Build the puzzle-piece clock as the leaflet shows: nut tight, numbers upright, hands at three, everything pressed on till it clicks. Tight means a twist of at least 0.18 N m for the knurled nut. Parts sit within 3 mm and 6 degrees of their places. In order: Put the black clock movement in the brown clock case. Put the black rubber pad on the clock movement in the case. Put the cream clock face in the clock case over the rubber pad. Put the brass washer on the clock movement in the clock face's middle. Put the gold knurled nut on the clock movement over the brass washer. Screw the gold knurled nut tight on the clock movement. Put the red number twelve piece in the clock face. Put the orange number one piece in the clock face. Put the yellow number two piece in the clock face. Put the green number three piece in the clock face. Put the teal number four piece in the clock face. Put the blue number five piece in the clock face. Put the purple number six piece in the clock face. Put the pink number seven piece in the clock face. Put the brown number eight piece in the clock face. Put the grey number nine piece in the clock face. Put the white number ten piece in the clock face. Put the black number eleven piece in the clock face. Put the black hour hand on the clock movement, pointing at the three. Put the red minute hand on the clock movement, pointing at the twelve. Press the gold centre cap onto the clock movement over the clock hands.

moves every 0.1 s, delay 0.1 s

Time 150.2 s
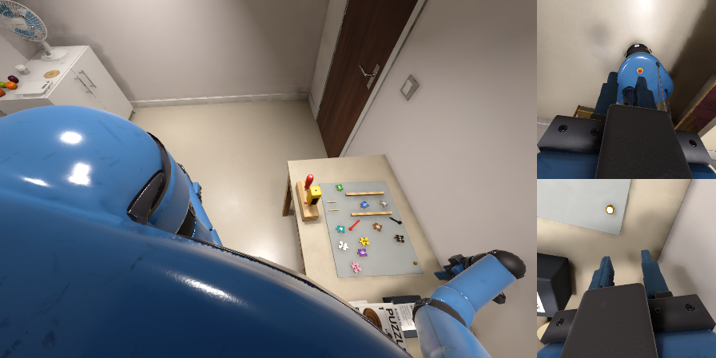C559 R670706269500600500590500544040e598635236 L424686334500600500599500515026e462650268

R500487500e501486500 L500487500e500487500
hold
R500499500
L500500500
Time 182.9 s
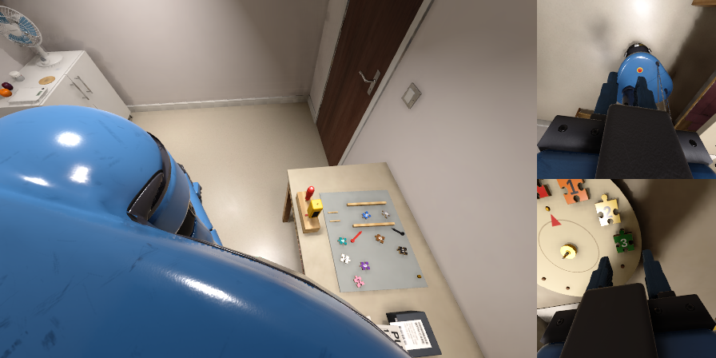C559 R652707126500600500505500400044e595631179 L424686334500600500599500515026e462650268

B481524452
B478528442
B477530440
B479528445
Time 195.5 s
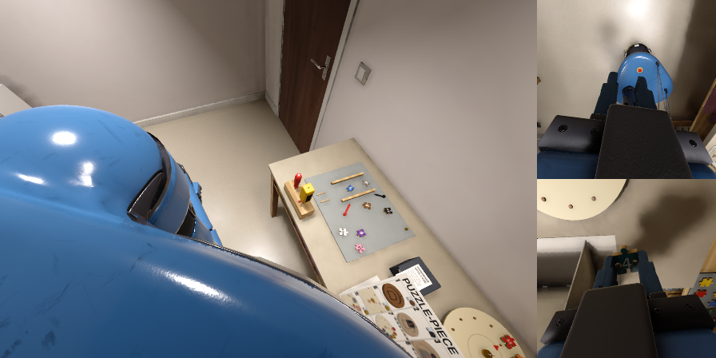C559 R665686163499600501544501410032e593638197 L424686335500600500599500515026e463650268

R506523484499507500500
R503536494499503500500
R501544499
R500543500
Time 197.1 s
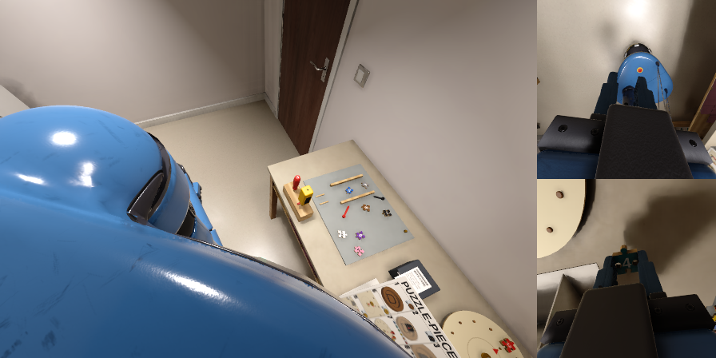C559 R668712156500600500532500405032e600634193 L425686335500600501599500515026e464650270

B536499500
B536499501
B531499501
B525499500
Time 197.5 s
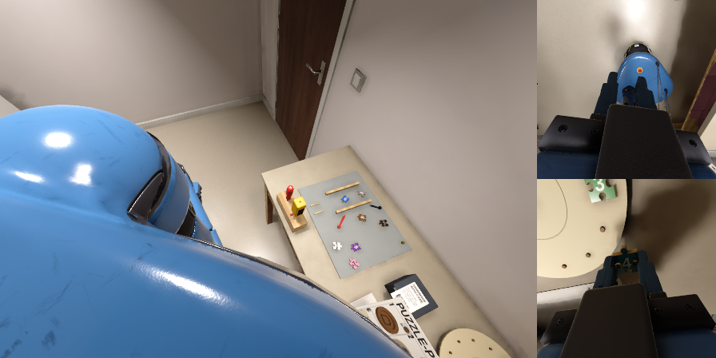C559 R668712155500600500532500405032e599633191 L424686334500600500599500515026e462650268

B519499500
B510500500
hold
hold
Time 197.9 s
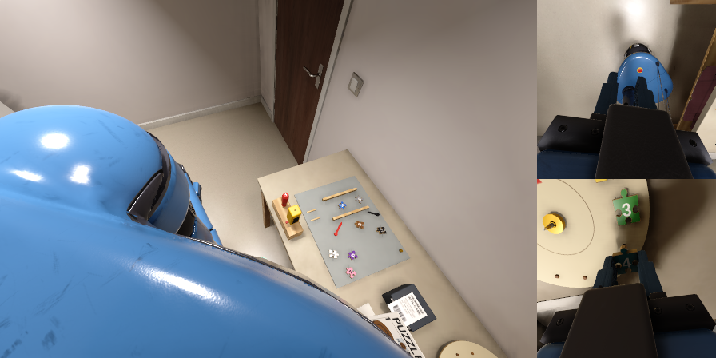C559 R667712154500600499532500405032e599633190 L424686334500600500599500515026e462650267

hold
hold
hold
hold
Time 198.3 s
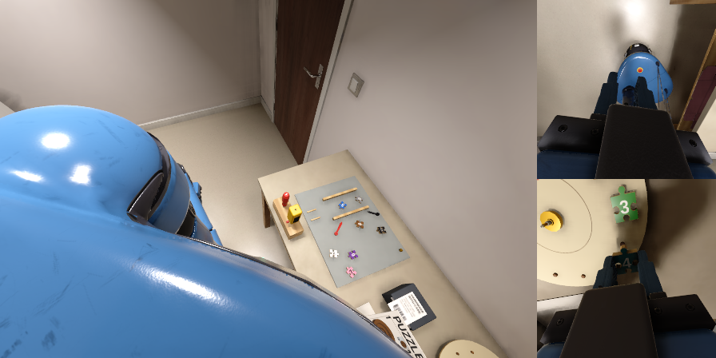C559 R668712155500600500532500405032e600634192 L424686335500600500599500515026e463650269

R503509504
R505516506
R503511504
hold
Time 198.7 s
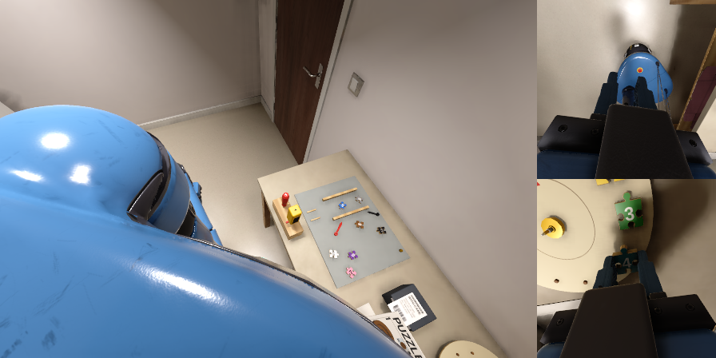C559 R669715156500600500532500405032e601632191 L424686334500600500599500515026e463650268

hold
hold
R500507500500499500490
R501514499500499500490
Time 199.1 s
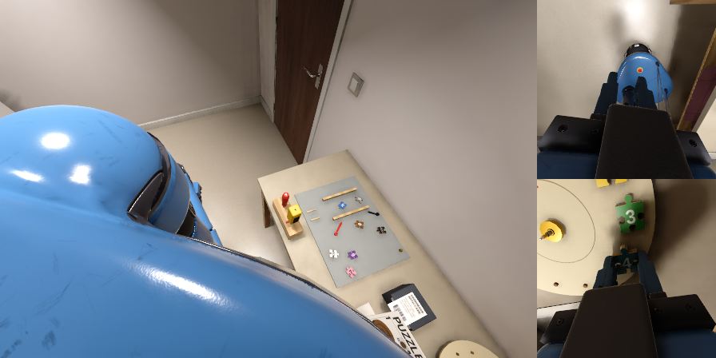C559 R669716157500600500532500405032e602632191 L424686335500600500599500515026e463650268

R501514498500500500490
R500511499
R499508500
R499510500
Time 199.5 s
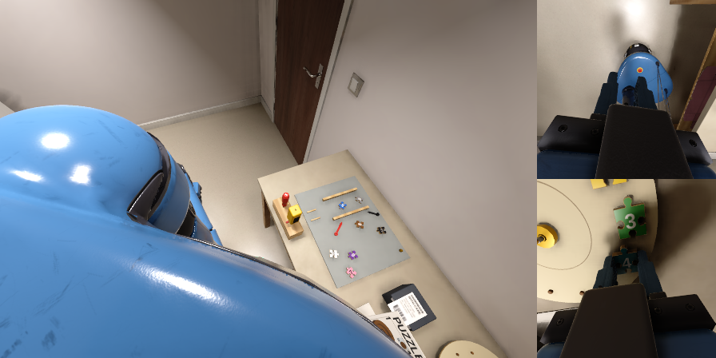C559 R670721156499600500533500406031e606629189 L424686335500600500599500515026e463650268

hold
hold
hold
hold
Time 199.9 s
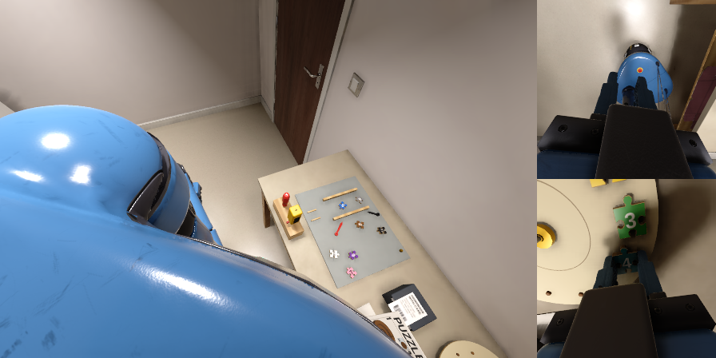C559 R670722156500600500533500406031e606628188 L425686334500600500599500515026e463650268

R500505500
R500504500500500500514
R500503500500500500510
hold
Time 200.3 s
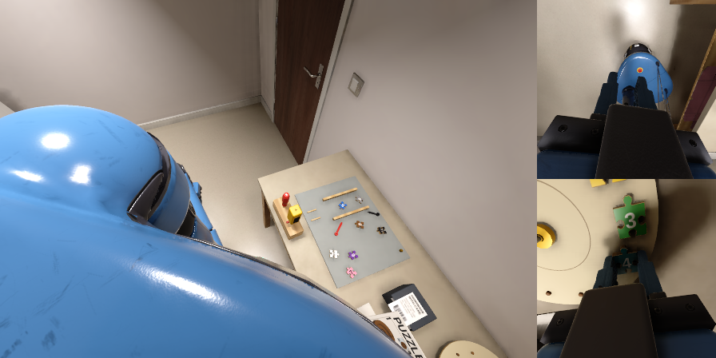C559 R670722156500600500533500406032e605629189 L424686334500600500599500515026e463650268

hold
hold
R501501500500500500500
R501500500
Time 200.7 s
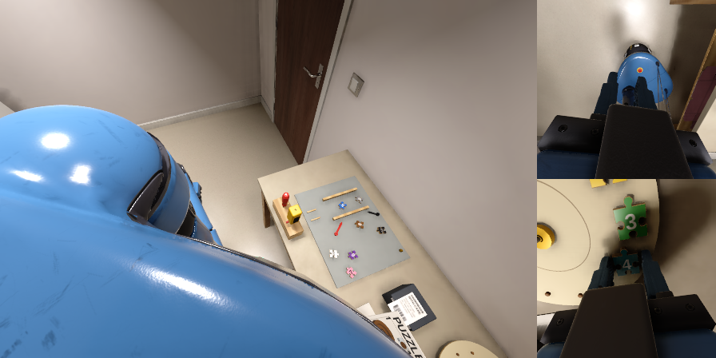C559 R669722156500600500533500406041e605629189 L424686335500600500599500515026e463650268

R500493500
R500483500
R500470500
R500458500
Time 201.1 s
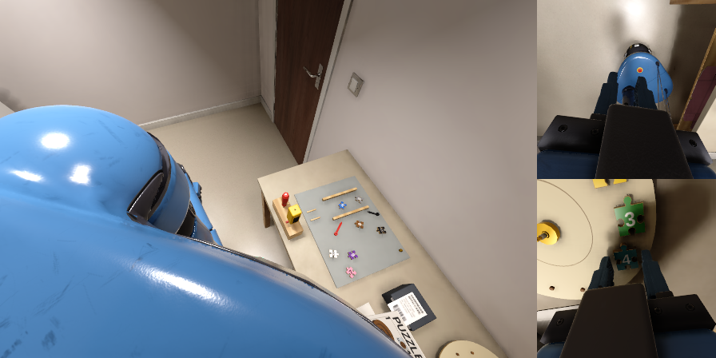C559 R669717156500600500533500406041e602631190 L424686335500600500599500515026e462650268

R500452501
R500451501
R499455504
R497460509500499501500
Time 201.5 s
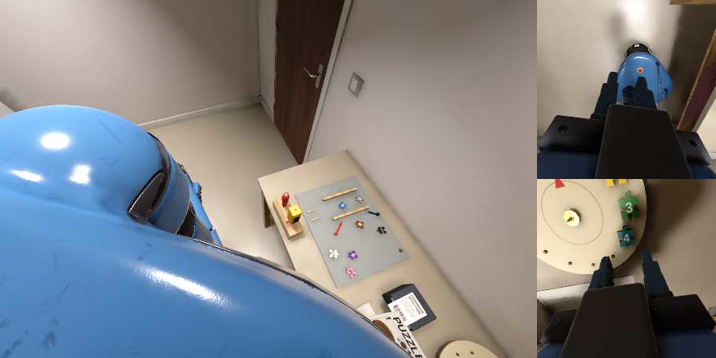C559 R669696157501600500533499406041e598635193 L424686335500600500599500515026e463650268

R491471522500498501500
R485483535501498500500
R481493546501497500500
R478498552500497501500
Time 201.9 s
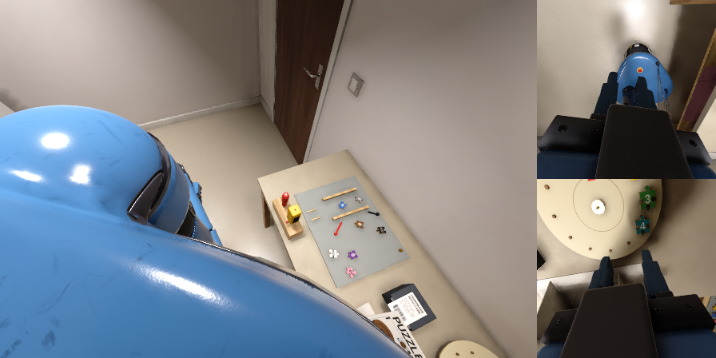C559 R664685168501600500536500407041e593639198 L424686335500600500599500515026e462650268

R478501553500497501500
R478502552500496500503
R478502552501496500500
R479500552501497501500
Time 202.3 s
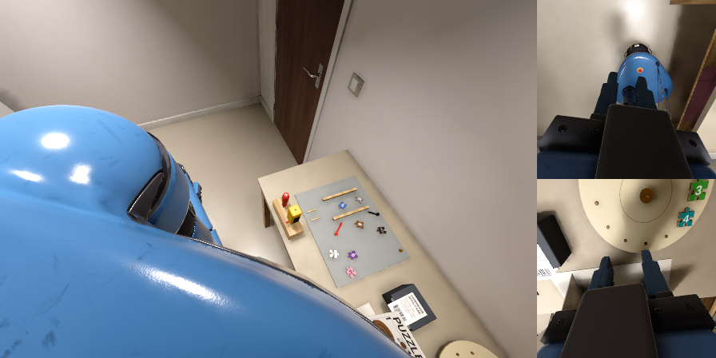C559 R655685191501600499541499409041e581646208 L424686335500600500599500515026e463650268

R480500553501497501500
R480501554501497500500
R480501554500496500500
R479499554500496501500
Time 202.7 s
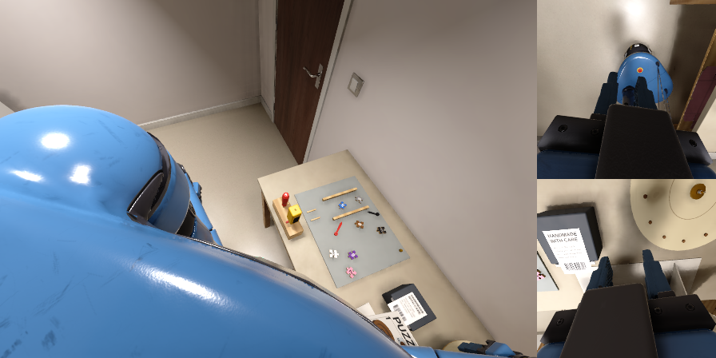C559 R646685215500600499545499411044e570649215 L424686335500600500599500515026e463650268

R480499553501497501500
R481500552501497500500
R480500553501496500500
R479499553501496500500
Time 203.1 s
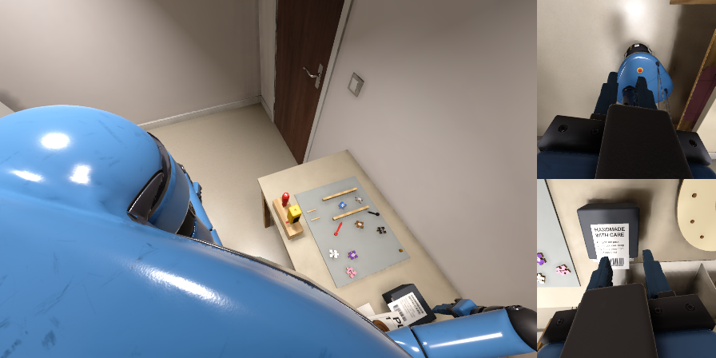C559 R637685238500600499550499413044e564649218 L424686335500600500599500515026e463650268

R479499553501497500500
R479500554501497501500
R479500554501497501500
R479499554501497500500
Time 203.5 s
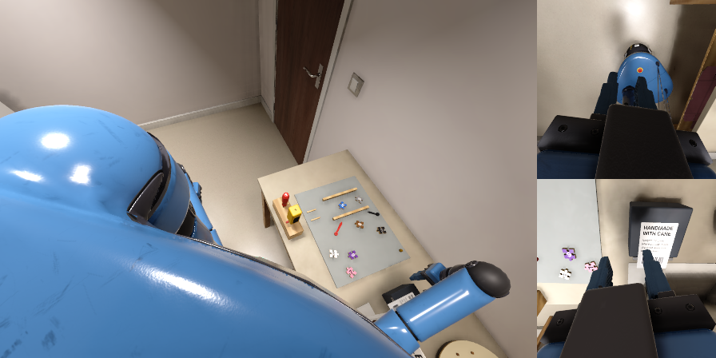C559 R628685261500600499554499416044e563649221 L424686335500600500599500515026e463650268

R478500553501496500500
R478501553501496500500
R478501554501497501500
R479500554501497501500
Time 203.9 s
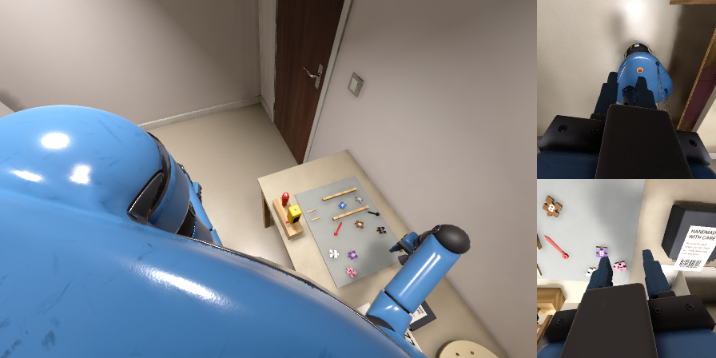C559 R618685285500600499558499419044e565649228 L424686335500600500599500515026e463650268

R480500554500496500500
R480500554500496500500
R480501553501497500500
R481502549501497500500
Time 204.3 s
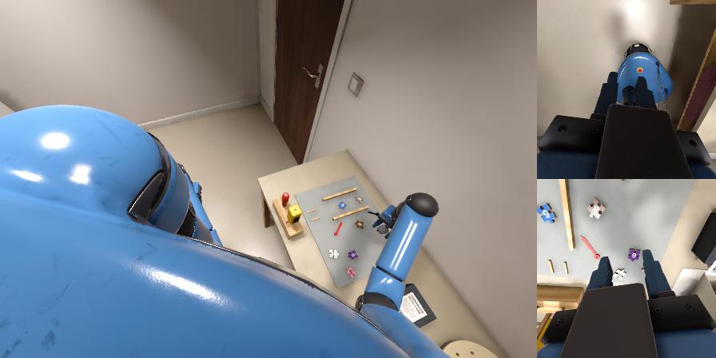C559 R609685308500600499563499422044e569645240 L424686335500600500599500515026e463650268

R483505540501497501500
R487510530501498501500
R492523518501499500500
R497535507
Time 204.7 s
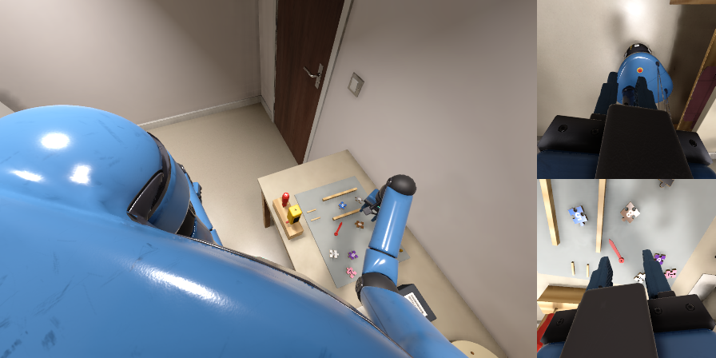C559 R603689324500600499565500424044e570641251 L424686334500600500599500515026e463650268

R500542502
R500543501
R500534500
R500522500
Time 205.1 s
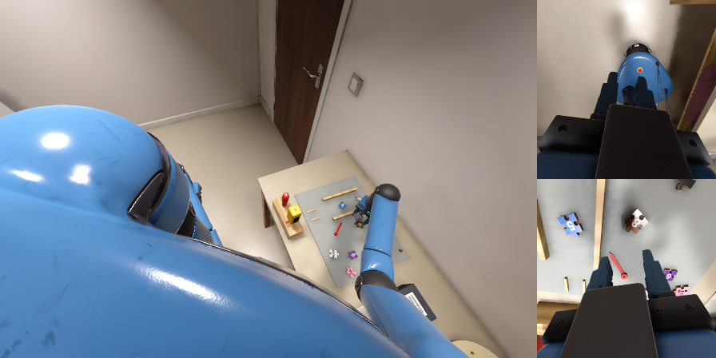C559 R603707325500600499565500424044e570641253 L424686335500600500599500515026e463650268

R500510500
R500502500
hold
hold
B502502500
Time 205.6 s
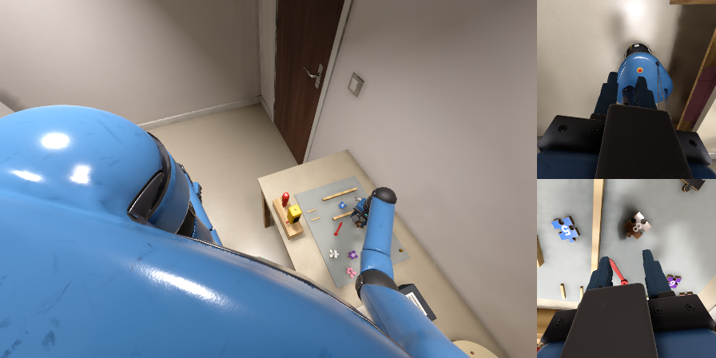C559 R603711325500600500565500424044e570640253 L424686335500600500599500515026e463650268

B508509500
B517518500
R499501503 B524526501
B528530501
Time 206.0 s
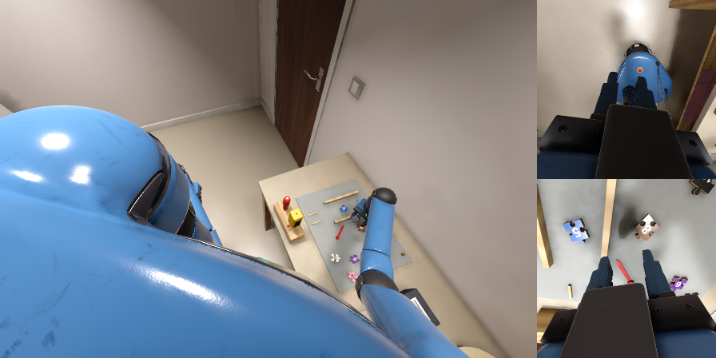C559 R602711326500600501565501424044e570641254 L424685336500600501599500515026e462650269

B528529501
B525525501
B517518501
B508509500
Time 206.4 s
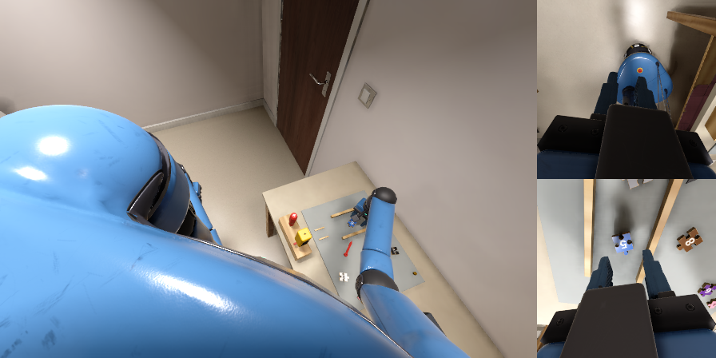C560 R603711323500600499565499424044e571640249 L425687333500600499599500515026e464650264

hold
hold
hold
hold
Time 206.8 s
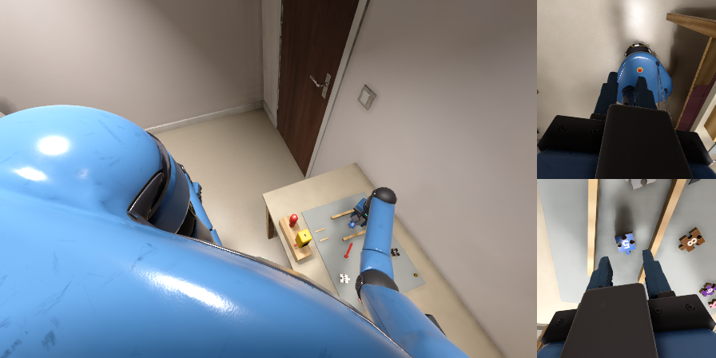C559 R603711325500600500565500424044e570640254 L424686335500600500599500515026e462650270

hold
R500508502500496500500 B500500500
R500516500500493500500
R500523498
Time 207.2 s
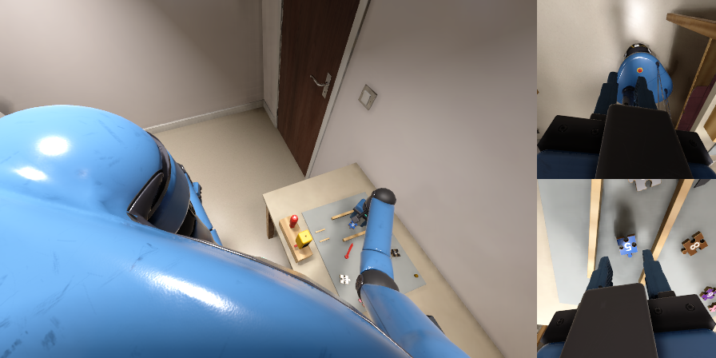C559 R603714324500600500568500427044e570640252 L424686334500600500599500515026e463650267

R501528498
R500526499
R499519501
R499511502
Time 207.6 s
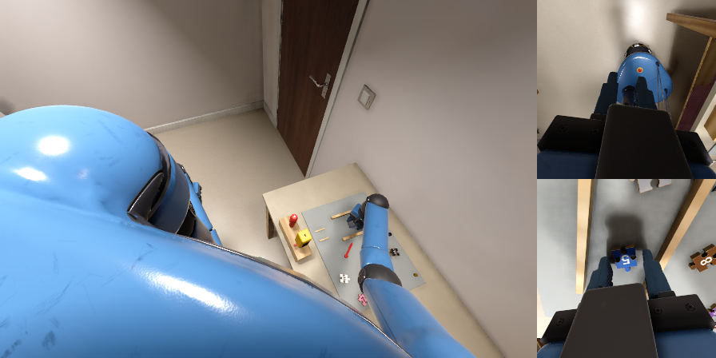C559 R603725325500600500570500429044e571638257 L424686335500600500599500515026e462650269

R500504501500500500485
hold
R500500499
hold
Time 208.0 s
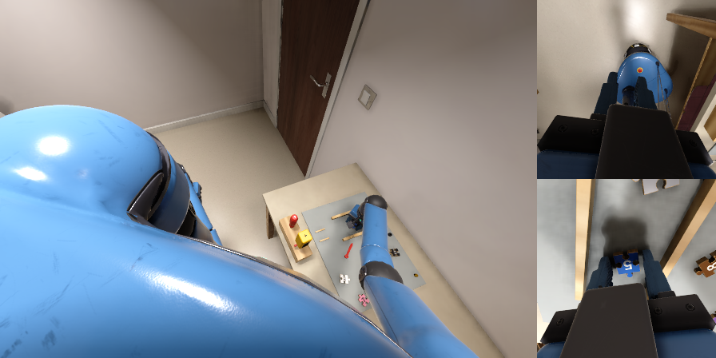C559 R603727325500600500570500429042e572637258 L424686334500600500599500515026e463650268

hold
hold
hold
hold
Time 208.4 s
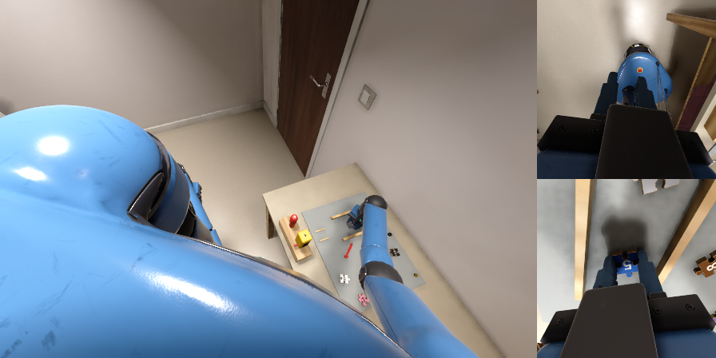C559 R603727325500600500570500429032e572637258 L424686335500600500599500515026e463650268

hold
R500493500
R500484500
R501470500
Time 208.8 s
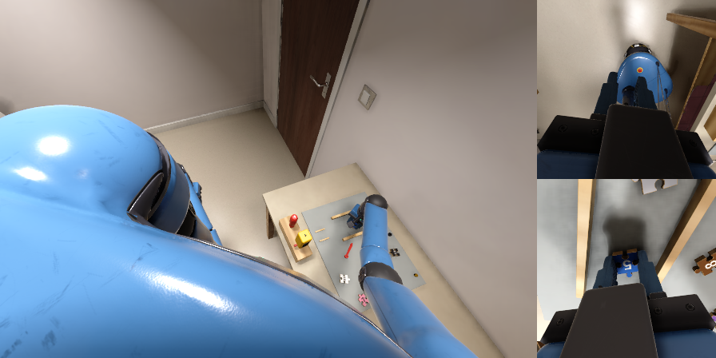C559 R603725325500600500570500429032e572638257 L424686335500600500599500515026e463650268

R501458501
R501453500
R500453497
R499459490500505500500
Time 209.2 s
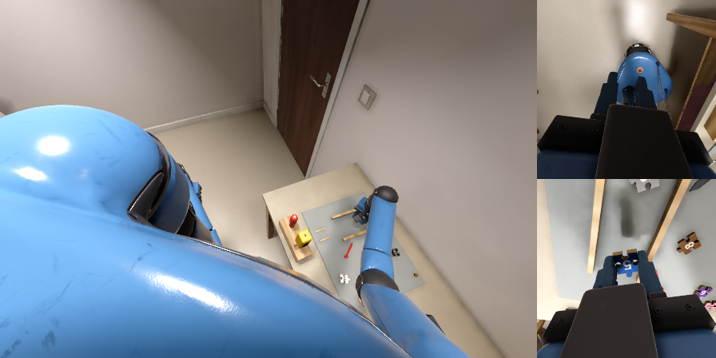C559 R603707325500600500570500429032e570640253 L424686335500600500599500515026e463650268

R499468481500510500500
R500481466499517500500
R500492453499524500500
R498499446500528501500
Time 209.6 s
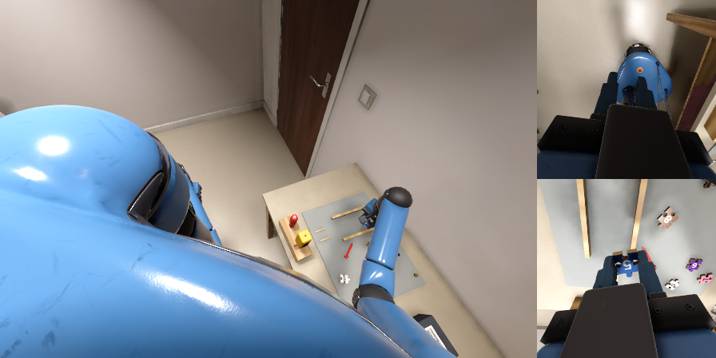C559 R603695314500600500554500416032e567644245 L424686334500600500599500515026e463650268

R498501444500529501500
R501500444499529500500
R505500445499529500500
R509500447499529500500
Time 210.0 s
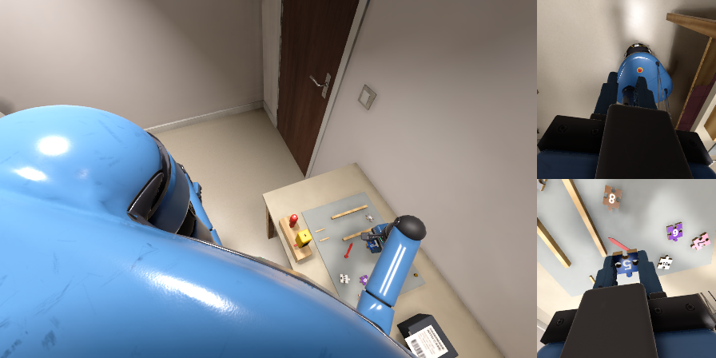C559 R603694290500600501513501401032e560649226 L424686335500600500599500515026e463650269

R513501447499529500500
R518501447499530500500
R520501448499530500500
R519501448499530500500
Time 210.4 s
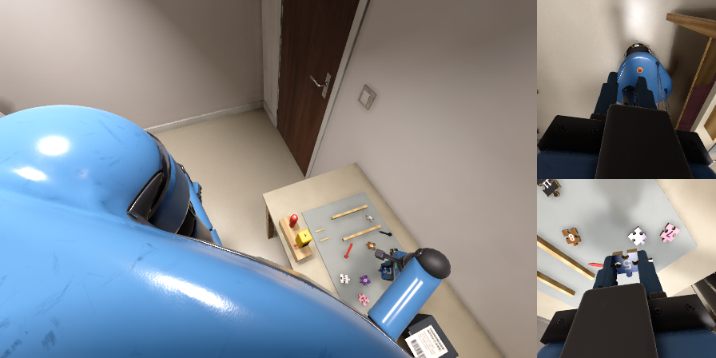C559 R609694266500600501469500405032e551650214 L424686335500600500599500515026e463650268

R517501447499530500500
R516501446499530499500
R517500446499530499500
R518500447499530500500
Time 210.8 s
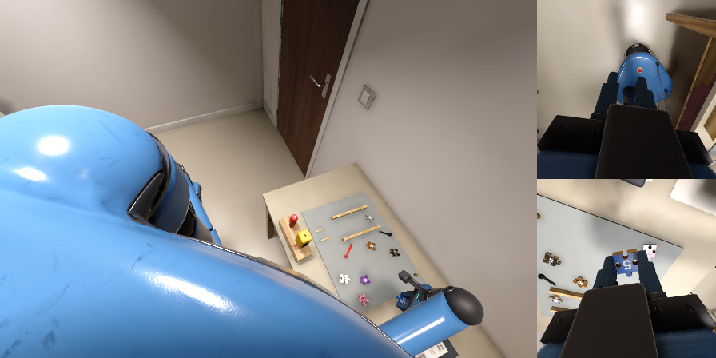C559 R616695243500600501430500429032e545650212 L424686335500600500599500515026e463650268

R519500447499530500500
R519501446499530500500
R519502445499530500500
R517502445499530500500
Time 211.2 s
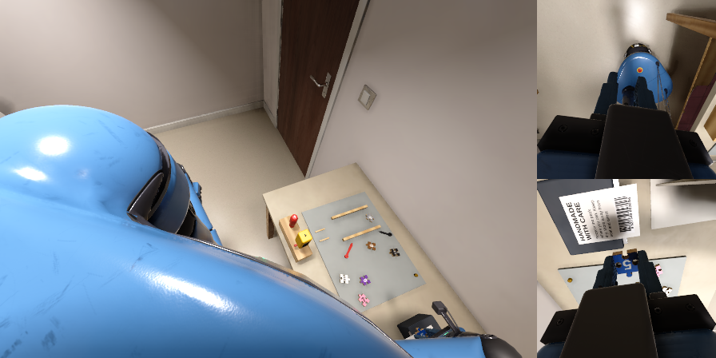C559 R624695219499600501406500467032e545650215 L424686335500600500599500515026e463650268

R516501445499529500500
R516500445498529500500
R516500445498530500500
R518500445499530500500
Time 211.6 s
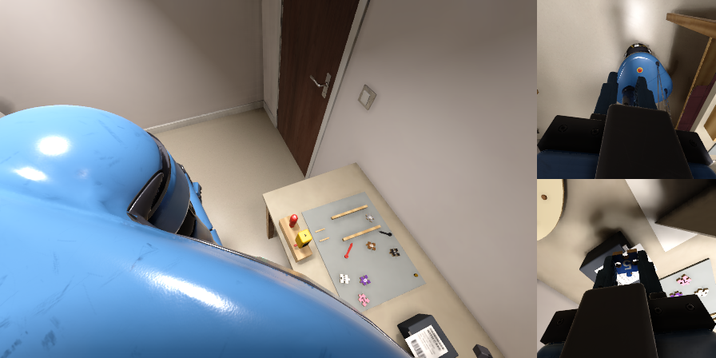C559 R631695196500600501401499512032e554650215 L424686335500600500599500515026e463650268

R521500446499530500500
R525500449499530500500
R528499451499529500500
R530499453499528500500
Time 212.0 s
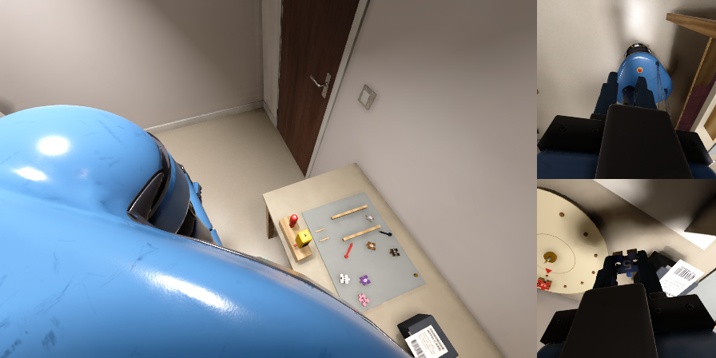C559 R641695173500600501416499555032e568649209 L424686335500600500599500515026e463650268

R531499454499529499500
R532499456499529499500
R531500458499527500500
R527502464499523500500
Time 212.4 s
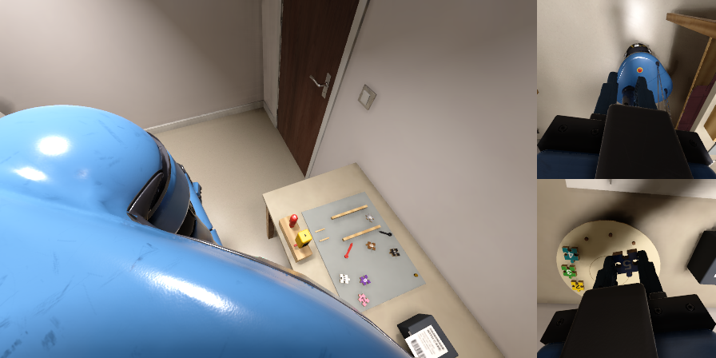C559 R654695153500600500447499585032e584642197 L424686335500600500599500515026e463650268

R521505473499517499500
R513513484500510499500
R505521493500504500500
R501527498
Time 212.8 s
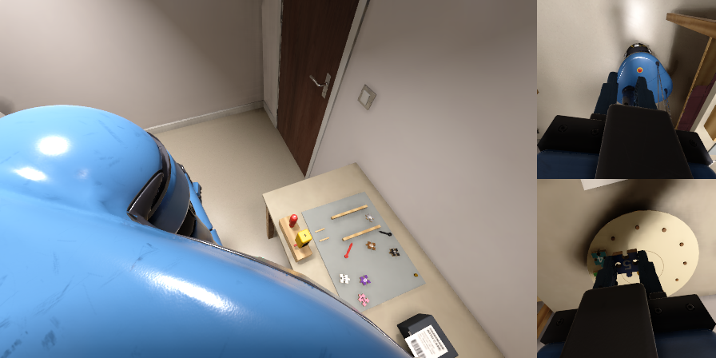C559 R661700143500600501467499594032e595635188 L424686335500600500599500515026e462650269

R501528500
R501522501
R501513500
R500506500
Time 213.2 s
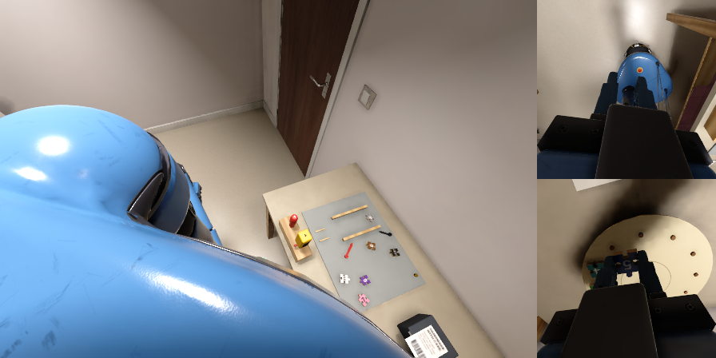C559 R662710143499600500467499594032e597633186 L424686335500600500599500515026e463650268

hold
hold
hold
B498498500
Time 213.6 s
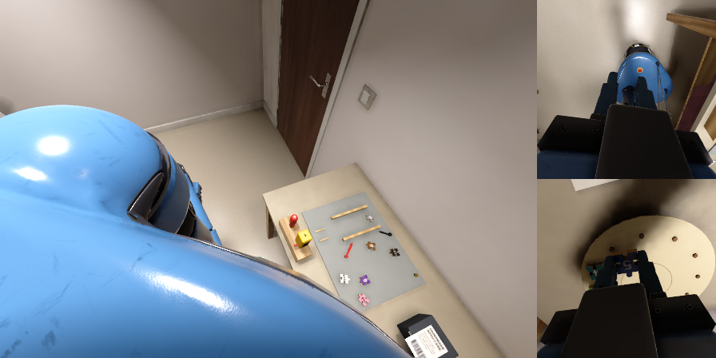C559 R662711143500600500467500594032e598633186 L424686335500600500599500515026e463650268

B494493500
B491487499
B491487499
B494493500
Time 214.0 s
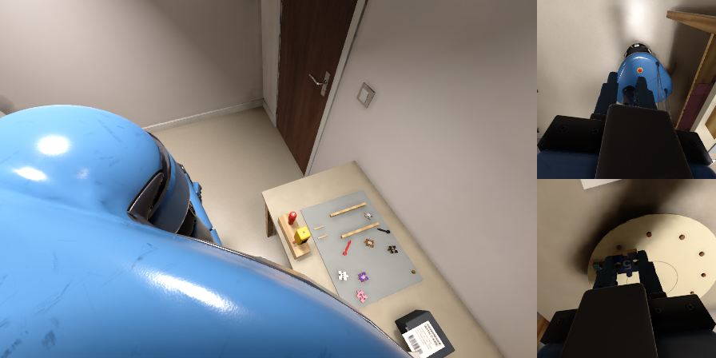C559 R662711143500600500467500594032e598633186 L424686334500600500599500515026e463650268

hold
hold
R498496505
hold
